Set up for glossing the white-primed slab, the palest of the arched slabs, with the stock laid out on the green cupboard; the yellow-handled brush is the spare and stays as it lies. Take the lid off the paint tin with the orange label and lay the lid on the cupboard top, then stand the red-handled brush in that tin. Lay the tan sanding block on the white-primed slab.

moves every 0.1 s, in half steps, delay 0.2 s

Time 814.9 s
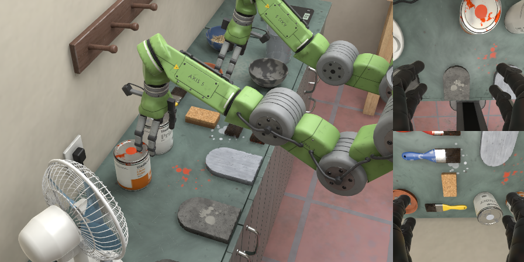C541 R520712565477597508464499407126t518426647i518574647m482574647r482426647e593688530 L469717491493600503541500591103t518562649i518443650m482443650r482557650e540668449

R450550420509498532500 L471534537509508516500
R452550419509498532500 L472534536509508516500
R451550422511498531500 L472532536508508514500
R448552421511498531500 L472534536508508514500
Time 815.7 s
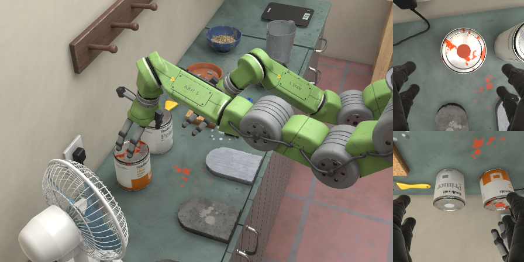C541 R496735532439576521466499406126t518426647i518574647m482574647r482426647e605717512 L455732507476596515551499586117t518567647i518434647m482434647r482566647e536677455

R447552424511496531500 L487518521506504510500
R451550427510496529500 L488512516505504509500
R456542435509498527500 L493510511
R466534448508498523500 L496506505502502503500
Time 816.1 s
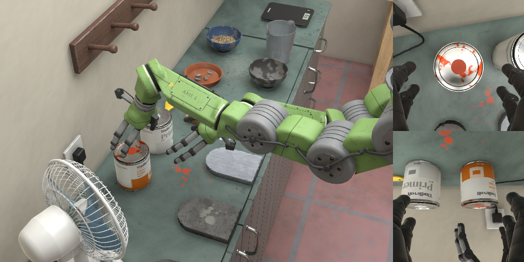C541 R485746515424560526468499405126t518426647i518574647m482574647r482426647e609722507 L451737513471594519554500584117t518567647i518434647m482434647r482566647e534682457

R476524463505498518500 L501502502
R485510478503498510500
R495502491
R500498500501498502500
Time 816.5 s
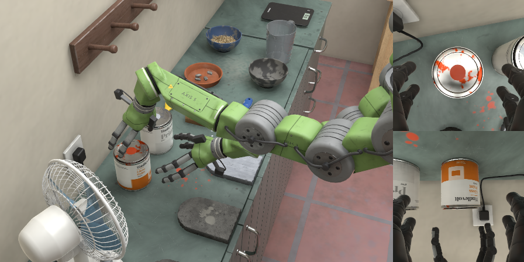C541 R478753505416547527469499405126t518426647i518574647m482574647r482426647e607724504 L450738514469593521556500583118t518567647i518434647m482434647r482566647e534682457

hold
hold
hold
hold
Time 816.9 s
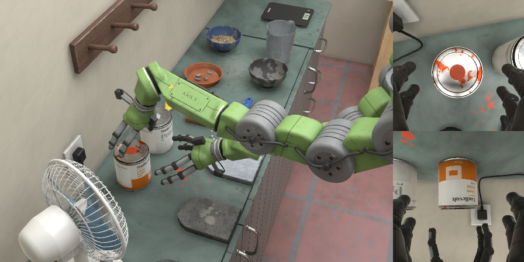C541 R477753505415546527470499405126t518426647i518574647m482574647r482426647e606724504 L450738514469593521556500583118t518567647i518434647m482434647r482566647e534682457

hold
R504496500 L505496497
hold
hold
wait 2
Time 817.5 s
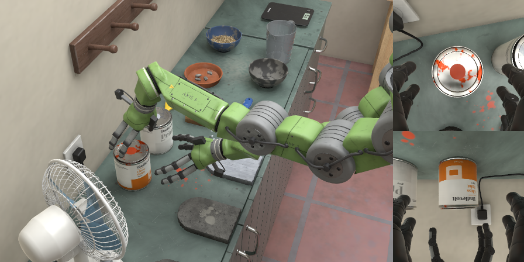C541 R478753505415546527470499405126t518426647i518574647m482574647r482426647e607724504 L450738514469593521556500583118t518567647i518434647m482434647r482566647e534683457

R489506504 L498508501
R475512509 L493518504
R464520514 L490528506
R454526517 L488532507
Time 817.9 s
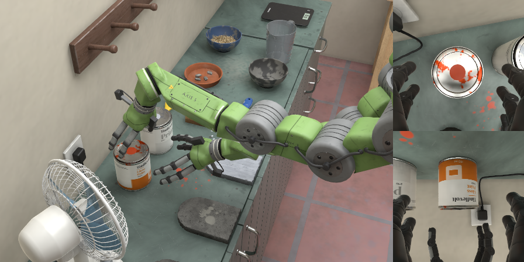C541 R476754506415546527470500405126t518426647i518574647m482574647r482426647e606724504 L450740514469593521556500583118t518567647i518434647m482434647r482566647e534682457

R444530518 L488530507
R437532520 L490524506
R437532520 L493518504
R444530518500500500500 L498512501
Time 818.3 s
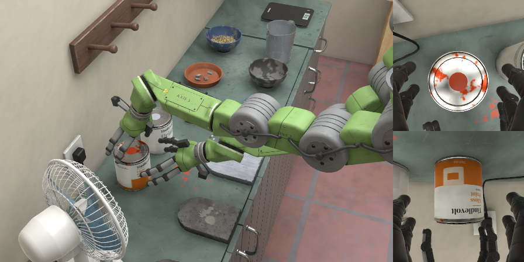C541 R465760509415546527469500405126t518426647i518574647m482574647r482426647e596722504 L446746516469593521555500583118t518567647i518434647m482434647r482566647e530679460

R453524515
R462520510
R473514509
R483508507
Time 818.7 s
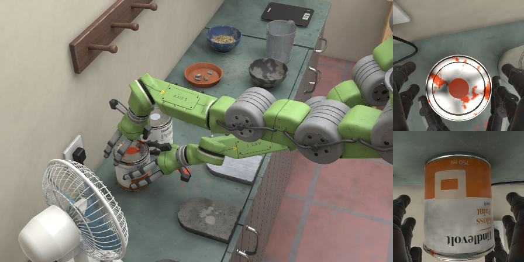C541 R452766513415546527469500405126t518426647i518574647m482574647r482426647e581715504 L445749516469593521555500583118t518567647i518434647m482434647r482566647e528676461

hold
hold
hold
R502496499
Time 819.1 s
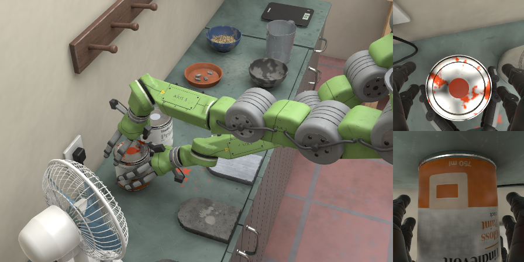C541 R449768514415546527469500405126t518426647i518574647m482574647r482426647e574711504 L445749516469593521556500583118t518567647i518434647m482434647r482566647e528676461

hold
hold
hold
hold
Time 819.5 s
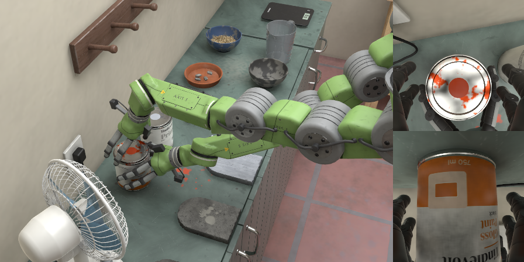C541 R449768514415546527469500405126t518426647i518574647m482574647r482426647e574710504 L445749516469593521556500583118t518567647i518434647m482434647r482566647e528676461

R507496500 L508496498
L510496497
hold
hold
hold
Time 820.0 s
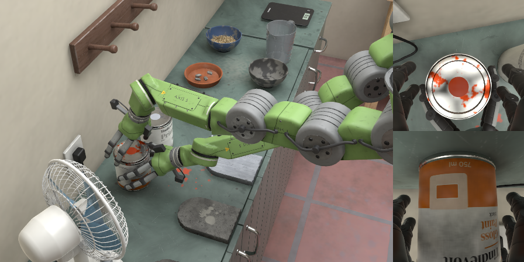C541 R449768514415546527469499405126t518426647i518574647m482574647r482426647e574711504 L446749516469593521556500583118t518567647i518434647m482434647r482566647e529677461

Rt500503500i500497500m500497500r500503500 Lt500496500i500502500m500502500r500498500
Rt500508500i500492500m500492500r500508500 Lt500490500i500508500m500508500r500492500
Rt500512500i500488500m500488500r500512500 Lt500488500i500511500m500511500r500489500
Rt500510500i500489500m500489500r500511500 Lt500491500i500511500m500511500r500489500
Rt500508500i500489500m500489500r500511500 Lt500494500i500511500m500511500r500489500
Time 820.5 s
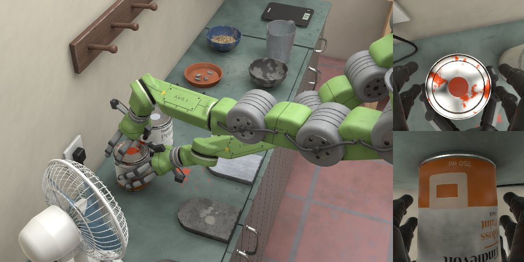C541 R449768514415546527469500405120t518432647i518568647m482568647r482432647e574711504 L446749516469593521556500583106t518560647i518439647m482439647r482561647e529677461

Rt500506500i500496500m500496500r500504500 Lt500496500i500511500m500505500r500501500
Rt500505500i500496500m500496500r500499500 Lt500495500i500511500m500498500
Rt500500501i500490501m500490501r500510501 Lt500494500i500504500
Rt500516502i500467499m500467499r500534499 Lt500493500i500504500
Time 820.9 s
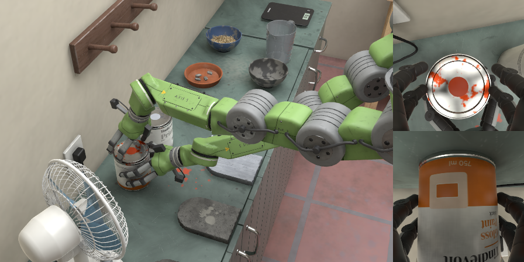C541 R449768514415546527469500405101t518441647i518558647m482558647r482441647e574711504 L446749516469593521556500583084t518552647i518452647m482446647r482555647e529677461

Rt500532500i500448492m500448492r500553492 Lt500493500i500504500
Rt500537498i500444489m500444489r500558489 Lt500502500m500505500r500496500
Ri500446489m500446489 Lt500501500i500508499m500510501r500490501
Rt500534498i500449490m500449490r500556490 Lt500499500i500508499m500511501r500489501
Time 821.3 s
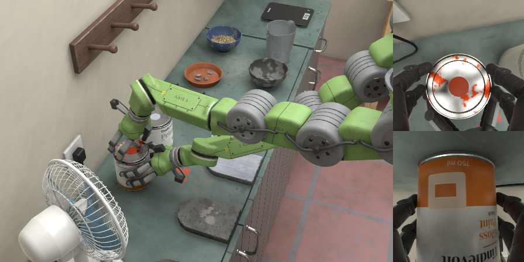C541 R449768514416546527469500405096t518442648i518554647m482554647r482442647e574711504 L446749516469593521555500583070t518544647i518458647m482444647r482557647e529677461

Rt500531499i500452492m500452492r500552492 Li500507499m500510500r500490500
Rt500528500i500456494m500455494r500549494 Lt500495500i500506499m500511500r500490500
Rt500525500i500459495m500459495r500545495 Lt500495499i500507499m500511499r500490499
Rt500523501i500462497m500462497r500542497 Lt500495499i500507499m500511500r500488500
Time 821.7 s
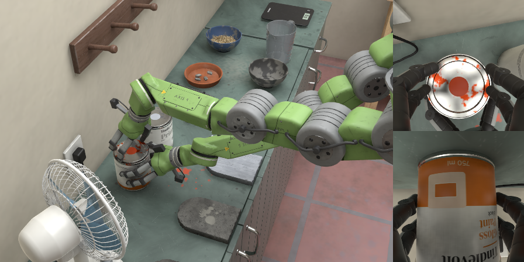C541 R449768514416546527469500405096t519442648i518554647m482555647r482442647e574710504 L445748516469593521555500583062t518544647i518466646m482451647r482550647e529677461

Rt500521501i500465497m500464497r500540497 Lt500496500i500506500m500513500r500487500
Ri500466498m500466498r500538498 Lt500496500i500505499m500515500r500485500
Rt500520501i500467498m500467498 Lt500502501i500487502m500509500r500490500
Rr500537498 Lm500510499r500488499
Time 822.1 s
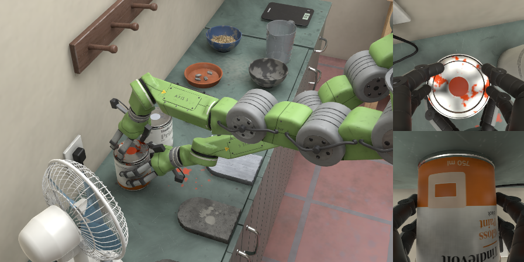C541 R449768514416546527469500405097t519442648i518554647m482555647r482442647e574710504 L445748516469593521555500583048t518538646i518473645m482451647r482550647e529677461

Lm500512499r500486499
Lm500514499r500484499
Lm500516500r500482499
Lm500517499r500481498
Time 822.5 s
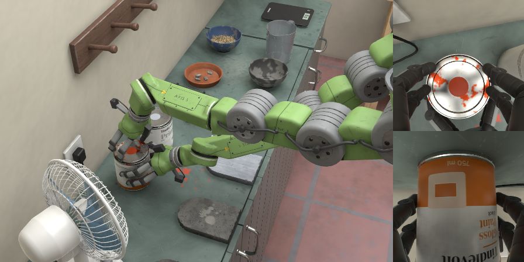C541 R449768514416546527469500405097t519442648i518554647m482555647r482442647e574711504 L445748516469593521555500583063t518540647i518461647m482451646r482550647e529677461

Lm500519499r500479498
Lm500521499r500477498
Lm500522499r500475498
Lm500524498r500474497
Lm500526498r500472497
Lm500527497r500470496
Lm500529497r500469496
Lm500530496r500467495
Lm500532496r500466495
L505496497m500533495r500464494
L505492497m500535494r500462493
L505486497m500536494r500461493
L505482497m500538493r500459492
L503476498m500539493r500458491
L502480496m500541492r500457491
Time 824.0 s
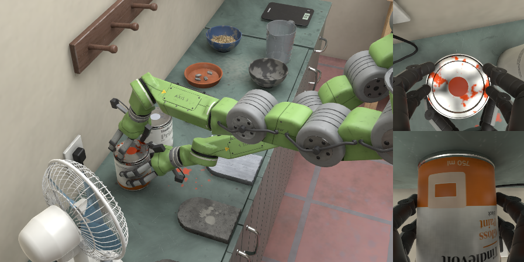C541 R449768514416546527469500405097t519442648i518554647m482555647r482442647e574711504 L446748516469593520555500583064t518540647i518460647m482451647r482549647e529677461

L502476499m500542491r500455490
L502474499m500544491r500454490
L503482501m500545490
Lm500546489r500453489
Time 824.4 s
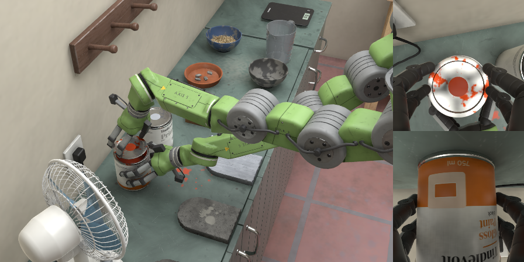C541 R449768514416546527469500405097t519442648i518554647m482555647r482442647e574711504 L445744516469593521555500583064t518540647i518460647m482451647r482549647e529676460

Lm500547489
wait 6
Rt500517501i500470499m500470499r500533500
Rt500512502i500479502m500479502r500523502 L504498500
Rt500499502i500497503m500497503r500507503
Rt500489500i500512501m500511501r500491501
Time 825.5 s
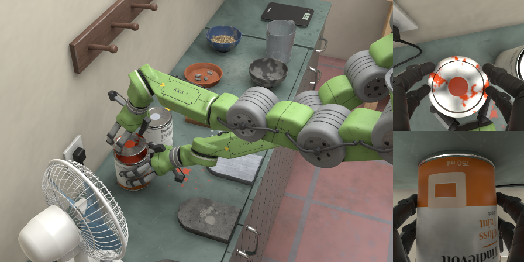C541 R449768514416546527469500405097t519442648i518554647m482555647r482442647e574711504 L445742516469593521556500583064t518540647i518460647m482451647r482549647e529675461

Rt500487499i500518499m500518499r500485499
Rt500489498m500515498
Rt500494499i500509498m500509498
Rt500497499
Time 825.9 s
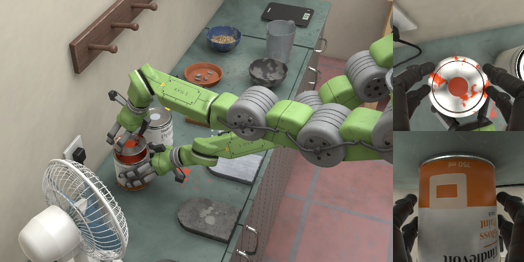C541 R449768514415546527469499405117t519432648i518565649m482565649r482434648e574711504 L445742517469593521556500583064t518540647i518460647m482451647r482549647e529675461

Rm500502499 L505496497
R514490497t500508500i500496500m500497500r500504500 L503494494
R535480489t500513500i500491500m500491500r500510500 L499492487
R561470481t500512500i500489500m500489500r500511500 L499488475
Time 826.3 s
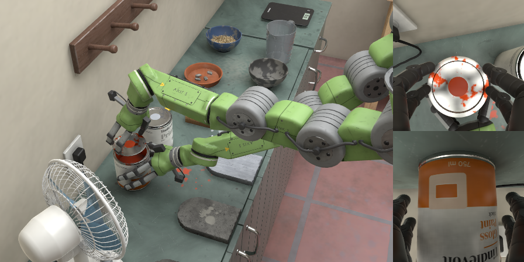C541 R449768514415546527469500405126t519426647i518573647m482573647r482427647e574711504 L445742517469593521556500583064t518540647i518460647m482451647r482549647e529675461

R582456478t500508499i500490499m500490499r500510499 L499486459
R592452484502496496500t500505499i500490499m500490499r500510499 L507486443
R592460503506488490500t500504500i500490500m500489500r500511500 L524490433
R581474525509480483500t500505500i500489500m500488500r500512500 L541498423
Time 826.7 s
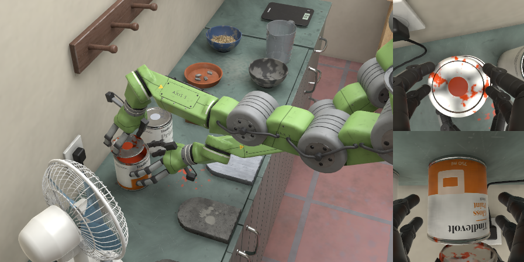C541 R460762511415546527470499405105t519440647i518561647m482562647r482439647e589719504 L444740512469593521555500583064t518540647i518460647m482451647r482549647e529677457

R565486541510474481500t500506500i500488499m500488499r500512498 L556506420
R554494550510472478500t500508500i500489496m500489495r500512494 L559518422
R550498555510472478500t500508500i500488490m500488489r500513488 L558538428e558562453
R542500550510474481500t500508499i500487485m500487485r500512486 L546550439e545556463
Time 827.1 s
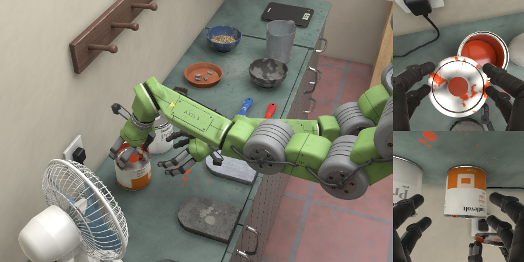C541 R477757514418554518483507402086t519446646i518548647m482548647r482453646e606723507 L451739496468592521556500583064t518540647i518460647m482451647r482549647e539690446

R529500534507482484500t500508495i500493490m500495493r500504493 L528546464
R519500521505488488500t500509491i500497493m500496494r500503495 L512540484
R514500517504490491500t500510488i500499498 L506534494
R517500518505492493500t500510492i500498499m500498499r500502499 L506534494
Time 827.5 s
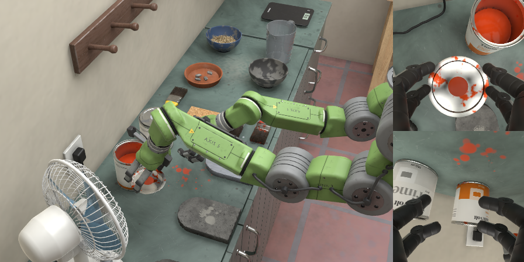C541 R486757524424564508503515401059t519457645i518532633m482533633r482468633e610721511 L461748484469593521556500583064t518540647i518460647m482451647r482549647e550701438

R516498516503492494500t500511499i500487495m500488495r500512495 L508532493
R522496518504490491500t500497502i500499499m500500499r500500499 L508534493
R528492525506486487500t500499497m500502500r500498500 L504548495
R536494535508480482500t500498495i500506502r500494502 L502562499
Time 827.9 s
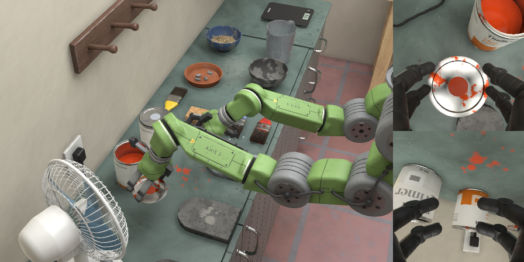C541 R489757527427569505510518402043t519470635i518529630m482529631r482471630e611725512 L461755483469593521555500583064t518540647i518460647m482451647r482549647e551704437

R540496542509476479500 L502564499
R543500551509472479500 L502560499
R545500555509470479500t500500499 L502548499
R547498554509470476500 L502536499
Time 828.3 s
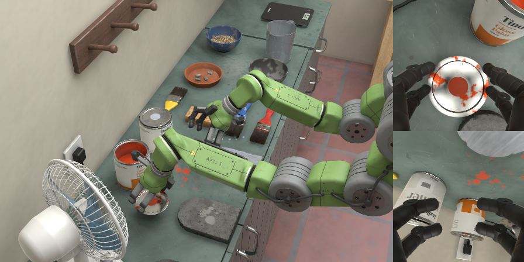C541 R497756534436577500526521406045t519469631i518530630m482530631r482470630e609726515 L462767482469593521556500583064t518540647i518460647m482451647r482549647e551707437

R549498553509472476500 L503524498
R548498551511472475500 L503516498
R550500552511472475500 L502508499
R554502554511472475500
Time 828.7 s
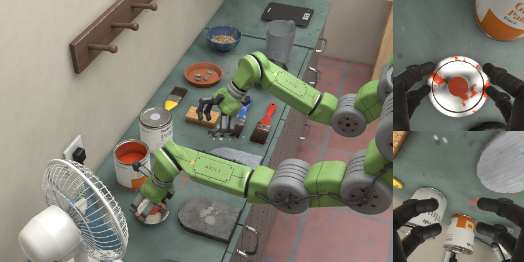C541 R506757545449586492549521415046t519469631i518530630m482531631r482469631e606725520 L462776482469593521556500583064t518540647i518460647m482451647r482549647e551709437

R560506560511472475500
R566510563511472475500
R573516567512472477500
R578520568510474478500
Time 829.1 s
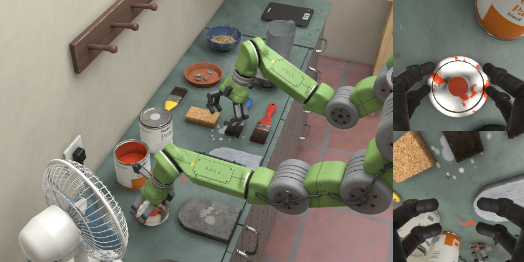C541 R518758557466594491568518429046t519469631i518530630m482531631r482469631e603722525 L462778482469593521556500583064t518540647i518460647m482451647r482549647e551709437

R582524566510478481500
R583528565510480481500
R585532564509482483500
R586532566507484484500
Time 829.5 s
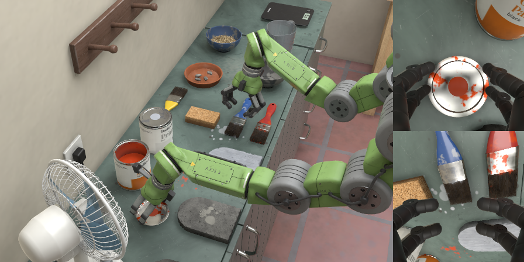C541 R534762572482598493583511445046t519469631i518530630m482531631r482469631e605720530 L462777482469593521556500583064t518540647i518460647m482451647r482549647e551709437

R582530563507484484500
R578528559508486486500
R564524547507488489500
R546516531505492493500
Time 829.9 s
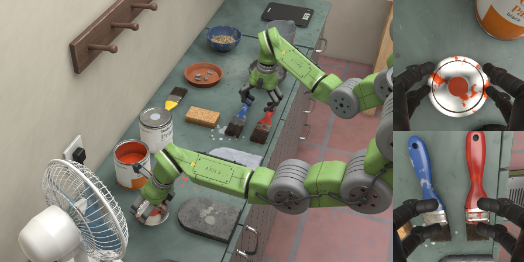C541 R552769586493600496590504457046t519469631i518530630m482531631r482469631e609720533 L462777482469593521556500583064t518540647i518460647m482451647r482549647e551709437

R526506517504494495500
R510502506
hold
Re492526507
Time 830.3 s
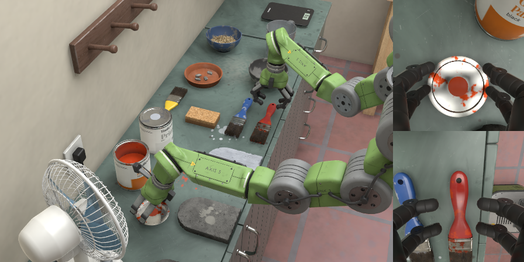C541 R563773594499600499593501463046t519469631i518530630m482531631r482469631e611720534 L462777482469593521556500583064t518540647i518460647m482451647r482549647e551709437

Re492524507
hold
Re492524507
R499498498 L499500498
R498498497
hold
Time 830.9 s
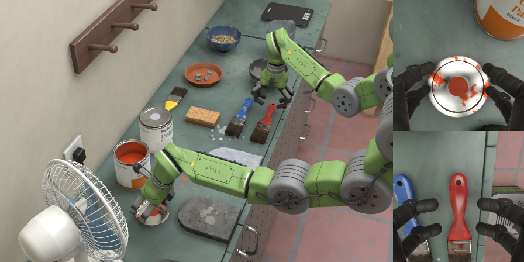C541 R563773594499600500593500463046t519469631i518530630m482531631r482469631e611720534 L462777482469593521556500583064t518540647i518460647m482451647r482549647e551709437

hold
hold
R503508498 L503496498t500506500i500493500m500542492r500458492
R504520500500502500500 Lt500512499i500488499m500537494r500463494
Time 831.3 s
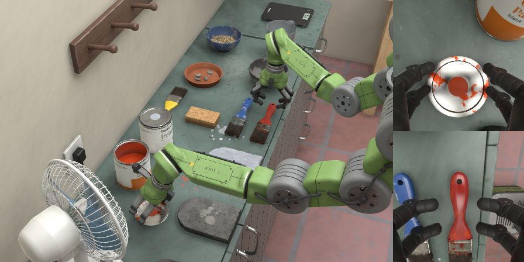C541 R562773594500600500593500463046t519469631i518530630m482531631r482469631e611720534 L461778482469593521556500583064t518540647i518460647m482451647r482549647e550709437

R504528500 Lt500516500i500483500m500532498r500468498
R504530500 Lt500518500i500482500m500525501r500475501
R504530500 Lt500517500i500482500m500517505r500483505
R504528500 L501496497m500513504r500488504
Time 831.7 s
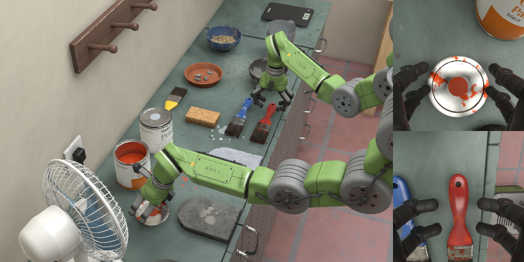C541 R563777594500600499593500462046t519469631i518530630m482531631r482469631e611721534 L461777482469593521556500583086t518551647i518449647m482451647r482549647e551709437

R504522500 Lt500506499m500508503r500492503
R503516498500502500500 L501498497t500502500m500503502r500497502
Lm500499501r500501501
L501498497m500494499r500505499
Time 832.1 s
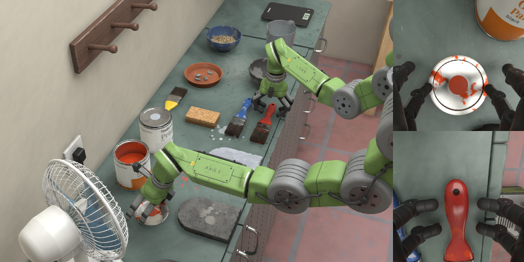C541 R564784594500600499593500462046t519469631i518530630m482531631r482469631e611722534 L461777482469593521555500583120t518568647i518432647m482452652r482548652e551709437

Lm500490498r500509498
L502498499m500486497r500513497
Lm500486496r500515496
R502498499 L502496499m500488496r500513496
